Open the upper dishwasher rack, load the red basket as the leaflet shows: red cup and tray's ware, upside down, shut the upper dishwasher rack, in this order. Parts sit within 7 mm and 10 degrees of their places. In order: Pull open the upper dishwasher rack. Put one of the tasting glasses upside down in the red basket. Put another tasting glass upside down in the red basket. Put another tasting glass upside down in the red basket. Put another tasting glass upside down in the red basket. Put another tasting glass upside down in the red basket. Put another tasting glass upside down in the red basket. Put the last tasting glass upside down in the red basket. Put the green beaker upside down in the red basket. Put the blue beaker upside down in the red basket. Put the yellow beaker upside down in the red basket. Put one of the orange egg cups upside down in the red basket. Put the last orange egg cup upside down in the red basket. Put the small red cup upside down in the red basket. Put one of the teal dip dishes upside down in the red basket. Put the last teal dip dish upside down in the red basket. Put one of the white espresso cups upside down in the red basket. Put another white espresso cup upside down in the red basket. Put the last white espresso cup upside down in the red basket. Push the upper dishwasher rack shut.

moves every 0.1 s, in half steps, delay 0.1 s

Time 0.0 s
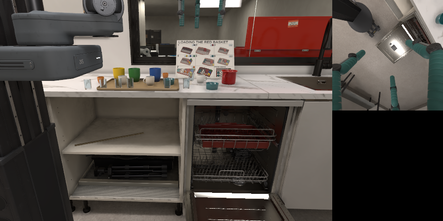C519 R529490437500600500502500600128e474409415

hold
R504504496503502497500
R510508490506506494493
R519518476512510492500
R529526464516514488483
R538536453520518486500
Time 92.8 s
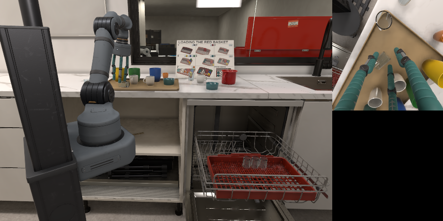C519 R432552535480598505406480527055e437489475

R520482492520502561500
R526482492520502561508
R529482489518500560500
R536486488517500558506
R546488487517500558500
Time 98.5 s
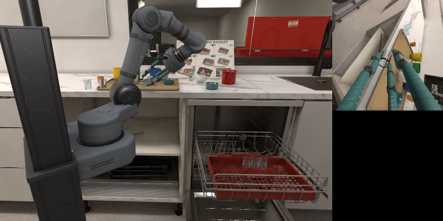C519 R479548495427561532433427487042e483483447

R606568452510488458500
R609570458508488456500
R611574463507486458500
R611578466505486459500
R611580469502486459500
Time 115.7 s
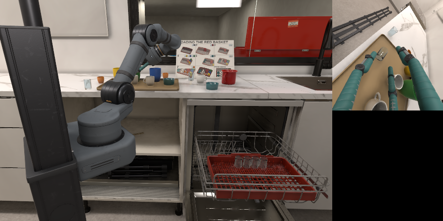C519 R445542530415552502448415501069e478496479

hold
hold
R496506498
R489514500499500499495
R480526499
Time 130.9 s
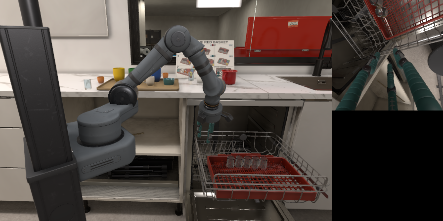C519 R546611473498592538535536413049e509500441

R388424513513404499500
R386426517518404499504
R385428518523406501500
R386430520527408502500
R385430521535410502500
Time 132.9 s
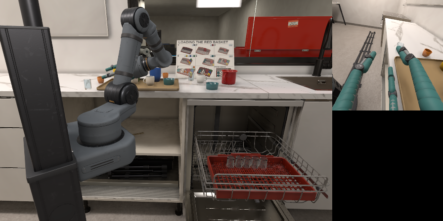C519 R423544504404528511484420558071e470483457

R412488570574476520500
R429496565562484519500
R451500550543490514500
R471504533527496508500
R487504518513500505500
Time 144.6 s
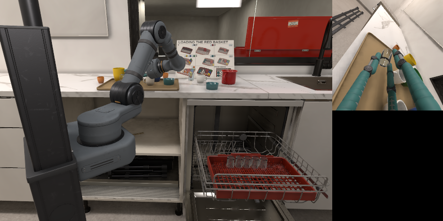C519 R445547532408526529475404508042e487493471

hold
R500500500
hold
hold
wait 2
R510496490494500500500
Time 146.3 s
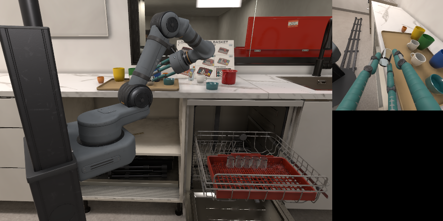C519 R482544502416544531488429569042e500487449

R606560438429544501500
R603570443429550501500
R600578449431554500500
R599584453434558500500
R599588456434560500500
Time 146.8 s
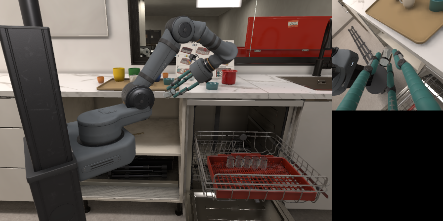C519 R511561486428563530527486595042e513493443

R597592463436564500500
R594596468441568498500
R593600473444572496500
R593602476446572496500
R592604484451574494500
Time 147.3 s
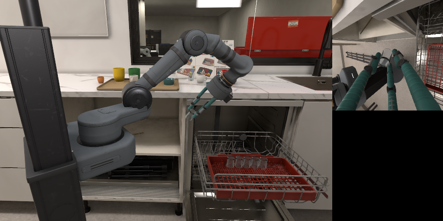C519 R537586476445579528576534556042e525504442

R592604487453576495500e521562510
R591604491458578493500
R588606497461578493500
R585602502466576493500
R578594506472570491500
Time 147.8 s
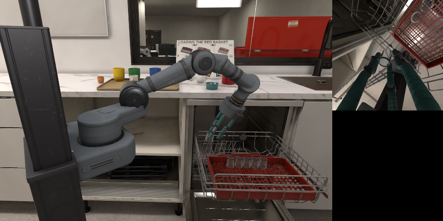C519 R561614473465591523589540477042e534523444

R565576507480558491500
R551558510485544493500
R535536508492530494500
R518522508496516496500
R508510503497508497500
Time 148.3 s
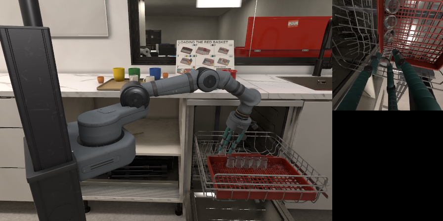C519 R576632474479596520568529432042e539538447

hold
hold
hold
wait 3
R499502501
R499508501
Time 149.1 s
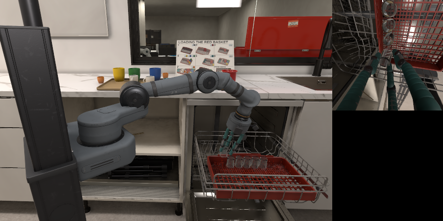C519 R577633475481596519566527430042e538539447

R497520503497498500500
R497528503
R499538501499500499500
R499542501499500499500
R499542501499500499500
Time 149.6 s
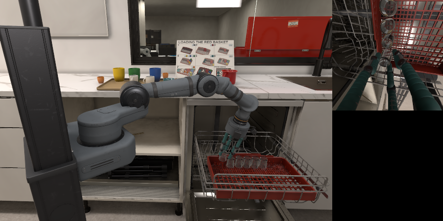C519 R576641475481597517566526430042e539543448

R501536501
R501528499
R500520500
R500512500
R500506500
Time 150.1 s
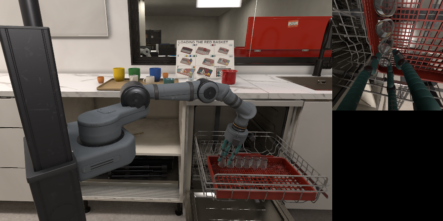C519 R576649475482597517567525430042e540549449

hold
hold
R500500500
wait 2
R500500500500500500514
R500500500500500500505
hold
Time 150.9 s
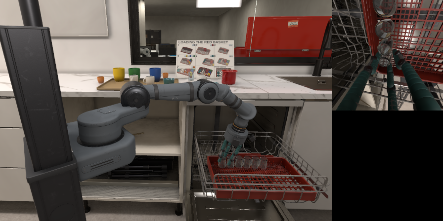C519 R576649475482597517567525430044e540550449

hold
hold
hold
R501496499
R501490499
R503478497
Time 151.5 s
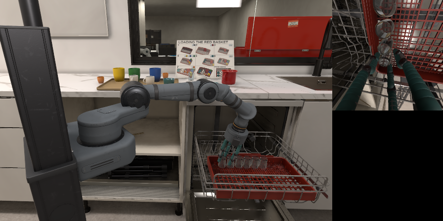C519 R577649475482597517567525430047e540550449

R504466496
R507452493501498499500
R504438493506494497500
R502420496511488495500
R497406500514482492500e473430487
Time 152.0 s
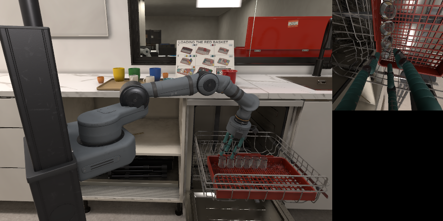C519 R578636474483597520569526433047e539541447

R491392503520476486500e462422483
R484382509526468481500
R478378512532462475500
R473378518535458470504
R468378525536454463500
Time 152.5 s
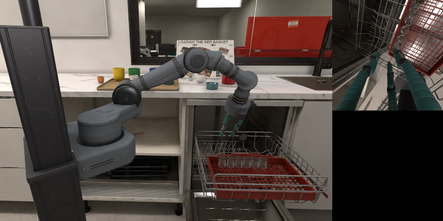C519 R574605476493592539589523461047e527518442

R462380533536452457500
R461384540537452451500
R459388547535454444505
R453392555534456440500
R450398564533458436500
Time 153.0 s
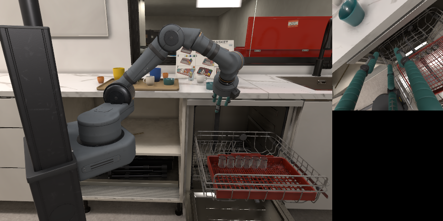C519 R564573486510573568598482505056e504499437

R453406572530464433500
R453412581529470431507
R452422589524474433500e426494518
R454432596520480434500e433504522
R456442605519486438500
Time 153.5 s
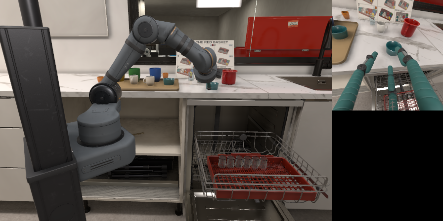C519 R551549507524542588564425518063e482492440

R460452609516490444500
R466466615513494449500
R467478619511496456500
R470486622508498465500
R474494624506500472500
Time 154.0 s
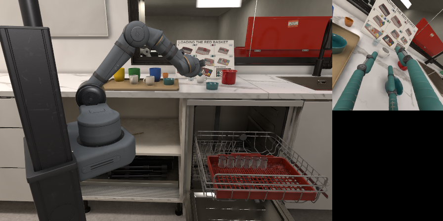C519 R540539538530517594520403511063e471495450

R476504625506502478500
R480510624505502482500
R484514611503502489500
R488516594502502493500e499544557
R493512568e496538540
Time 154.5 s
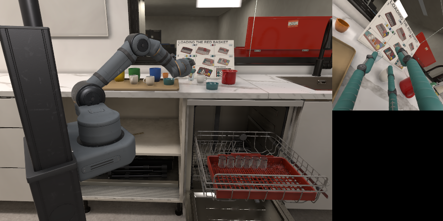C519 R535540570532508594504400507063e470505467

R495508544e501520527
R497504520e498510513
Re501506504
R500498500501500499500
hold
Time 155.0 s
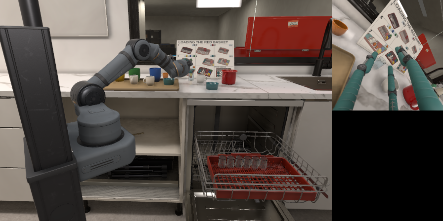C519 R533542578533507594503400507063e470510473

hold
hold
hold
R504504504
R510508510500500500494
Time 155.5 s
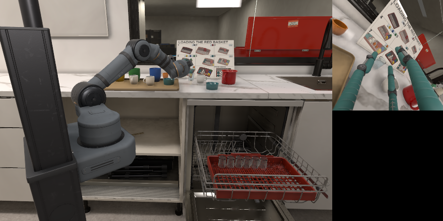C519 R534542578533507594502400506063e470511473

R515518519
R521524527499500501490
R525528532
R525530532
R519526529
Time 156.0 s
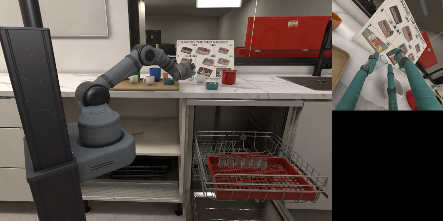C519 R539547585533508594503400507053e475516478

R514520523
R505510514
R503504506500502500460
R500502503500500500460
R500502503500500500460
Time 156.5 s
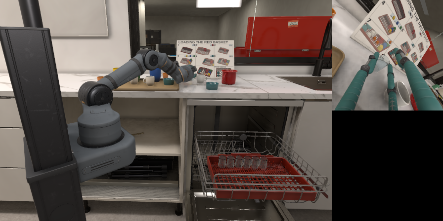C519 R541551589533508594503400507050e478521482

R501502501500500500460
R500502500500500500460
R500502500500500500460
R500502500500500500460
hold
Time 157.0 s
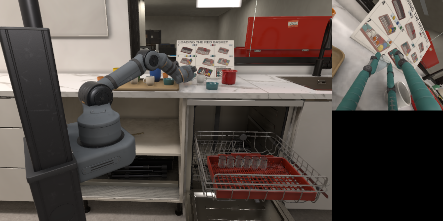C519 R542551589533507594503400507043e478522482

hold
R497494500
R496482501
R490462501
R484450498
R483456500
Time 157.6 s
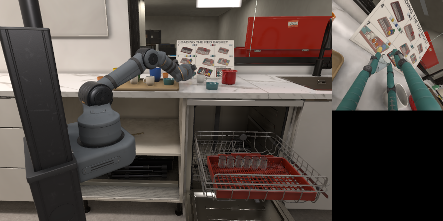C519 R541547589533507594503400507043e477519482

R487468501
R493484501
hold
hold
hold
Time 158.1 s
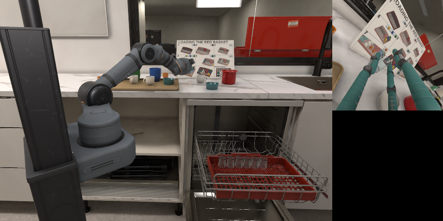C519 R538540589533508594503400507043e474514480

hold
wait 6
R495496489494500497500
R488492473489500494500
R476484448479498490500
R464478430471496484500
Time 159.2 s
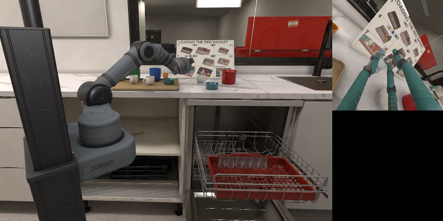C519 R537540587534510594500401511043e473511478

R448476414462494481500
R435478405455490479500
R425480406452488479500
R422486415454486480500
R421494429457486483500
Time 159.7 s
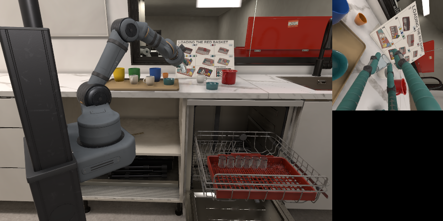C519 R522533564532535588481412542043e457489461

R424498440459486486500
R421500446461484485500
R412504448458480485500
R399508452455478485500
R391512458454476486500
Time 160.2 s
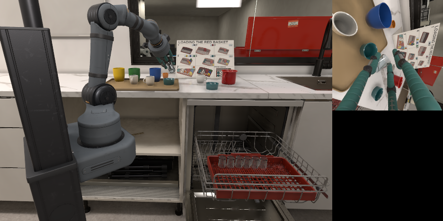C519 R499532547528560575460437566043e441480447

R385518463452472487500
R382524469449470487500
R380528479449466490500
R379534486449462493500
R379542491451458497500
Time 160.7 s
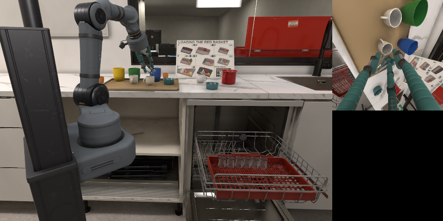C519 R468536537521585549435475571043e432481447

R381546497450454500500
R388550501450452503500
R401554503453454506500
R419554502462462509500
R443548501472472508500
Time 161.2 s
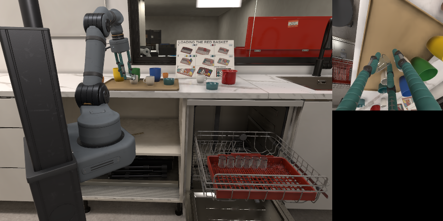C519 R438549536509599512410503543043e430487469

R467540501484482507500
R484530501493492504500
R494518500
R500510500
R500504500500500500515
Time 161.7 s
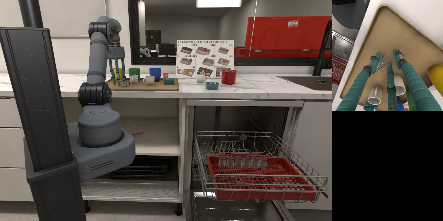C519 R430559536504600498404504529043e429493479

R501504501500500500512
R501502501
hold
hold
hold
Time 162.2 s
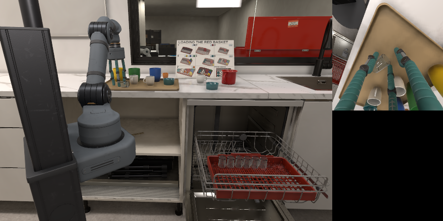C519 R430559536504600499404505529056e429493479

R500494500
R500488500500500503500
R503480500503500509500
R504476499507500519500
R506472497509500533500
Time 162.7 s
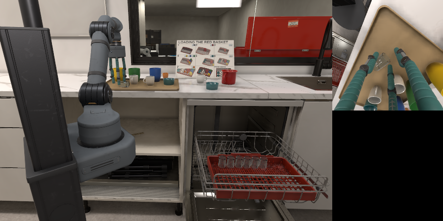C519 R430556536500600500404500529055e431492479

R511472497513500546500e555484470
R517476498517500558500e565484466
R518478496521500566507
R526478495521500566500
R534480492521500566512
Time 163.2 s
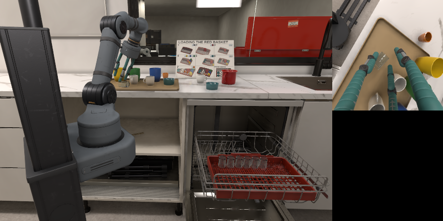C519 R434549535453587514417451525060e446488471

R546482487520500564500
R557484482517500561500
R563486482514500553500
R560488482513500543500
R546492484509500530500
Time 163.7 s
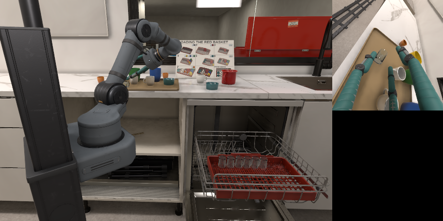C519 R448545531415547526455412513069e471491470

R531496489505498517500
R514498495501498507500
hold
hold
R494506500
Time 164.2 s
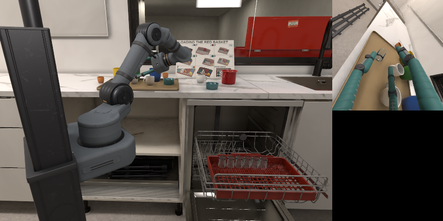C519 R454544529410536526466407510069e482495471

R489514503500500500495
R479522504
R472530505500502500490
R466538508
R463540508
